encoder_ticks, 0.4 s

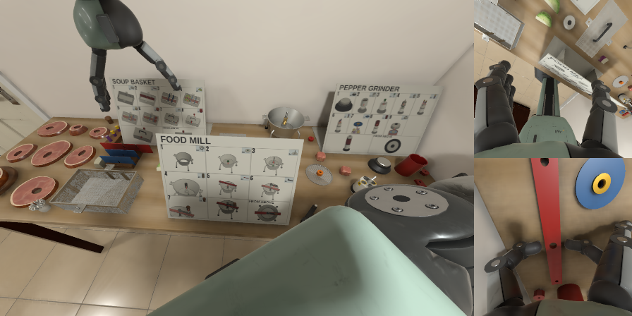R joints 49 119 -106 69 -44 38 -9, 2 -811 1, 2 4 -100, 49 87 5, 34, tips 0 -26 128, 23 98 133, 0 25 130, -23 101 131. L joints 148 -6 -127 67 -83 68 -123, 519 0 395, 0 0 -100, 0 -100 0, 126, tips 0 76 145, 23 -74 147, 0 -74 147, -23 -74 147. Torso joints 706. Base. Camera 121 -38 568, 57 -29 -77, -45 -89 0
2601,3402,845,2833,1545,2475,1950,34,0,-26,128,23,98,133,0,25,130,-23,101,131,3729,1977,600,2816,1102,2824,648,126,0,76,145,23,-74,147,0,-74,147,-23,-74,147,706,0,0,2048

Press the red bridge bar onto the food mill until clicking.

2602,3398,842,2829,1546,2478,1949,25,0,-22,129,23,103,129,0,20,130,-23,102,130,3730,1975,599,2814,1102,2826,648,126,0,76,145,23,-74,147,0,-74,147,-23,-74,147,706,0,0,2048
